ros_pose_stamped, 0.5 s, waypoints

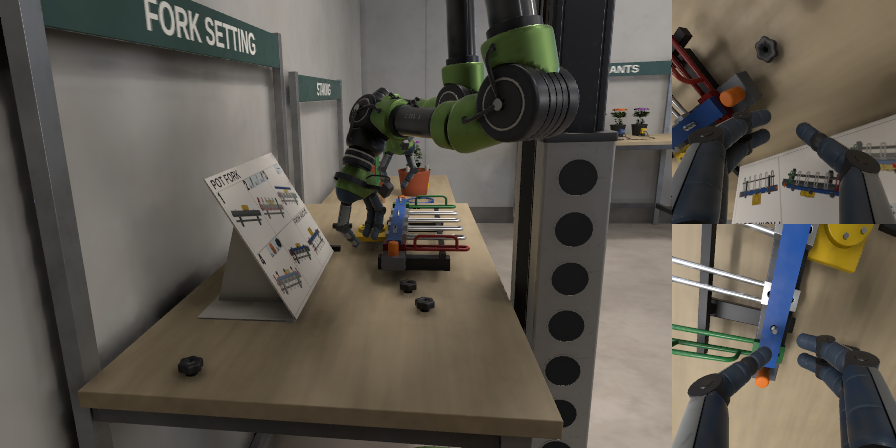R 216 -447 141, 8 11 -99, 94 33 11, 25, tips 0 -21 144, 12 21 146, -12 21 146. L 264 54 120, -7 -22 -97, 61 76 -21, 26, tips 0 22 145, 12 -22 146, -12 -22 146. Base. Camera 150 1045 396, 16 -96 -24, -99 -16 -4
right_pose: {position: {x: 0.2164, y: -0.4473, z: 0.1406}, orientation: {x: -0.576, y: -0.815, z: -0.066, w: 0.000}}
right_gripper: {position: 0.0254}
right_thumb: {thumb_x: 0.0000, thumb_y: -0.0212, thumb_z: 0.1445}
right_index: {index_x: 0.0115, index_y: 0.0214, index_z: 0.1460}
right_middle: {middle_x: -0.0115, middle_y: 0.0212, middle_z: 0.1461}
left_pose: {position: {x: 0.2642, y: 0.0539, z: 0.1198}, orientation: {x: 0.324, y: 0.939, z: -0.114, w: 0.003}}
left_gripper: {position: 0.0261}
left_thumb: {thumb_x: 0.0000, thumb_y: 0.0216, thumb_z: 0.1446}
left_index: {index_x: 0.0115, index_y: -0.0216, index_z: 0.1462}
left_middle: {middle_x: -0.0115, middle_y: -0.0216, middle_z: 0.1463}
base: {forward: 0.0000, left: 0.0000, turn_left: 0.000}

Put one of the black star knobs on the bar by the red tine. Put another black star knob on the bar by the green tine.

right_pose: {position: {x: 0.2387, y: -0.2758, z: 0.1397}, orientation: {x: -0.133, y: -0.975, z: -0.107, w: 0.142}}
right_gripper: {position: 0.0287}
right_thumb: {thumb_x: 0.0000, thumb_y: -0.0237, thumb_z: 0.1451}
right_index: {index_x: 0.0115, index_y: 0.0222, index_z: 0.1461}
right_middle: {middle_x: -0.0115, middle_y: 0.0223, middle_z: 0.1463}
left_pose: {position: {x: 0.3128, y: 0.1566, z: 0.1249}, orientation: {x: -0.240, y: 0.958, z: -0.124, w: 0.092}}
left_gripper: {position: 0.0288}
left_thumb: {thumb_x: 0.0000, thumb_y: 0.0228, thumb_z: 0.1446}
left_index: {index_x: 0.0115, index_y: -0.0220, index_z: 0.1462}
left_middle: {middle_x: -0.0115, middle_y: -0.0218, middle_z: 0.1462}
base: {forward: -0.0001, left: 0.0000, turn_left: 0.000}
